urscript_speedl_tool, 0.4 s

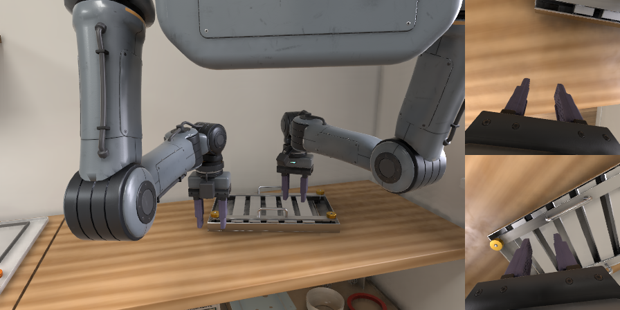R 169 368 909, 0 100 0, -93 0 37, 40. L -61 367 753, 0 100 0, 99 0 -12, 46. Base. Camera 458, -1 26 97, 100 3 0

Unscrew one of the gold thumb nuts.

speedl(in_tool([0.000, 0.000, 0.000, 0.00, 0.00, 0.00]), a=5) # right
rq_move(146) # right
speedl(in_tool([0.000, 0.000, 0.000, 0.00, 0.00, 0.00]), a=5) # left
rq_move(131) # left
set_base([0.074, -0.125, 0.405])
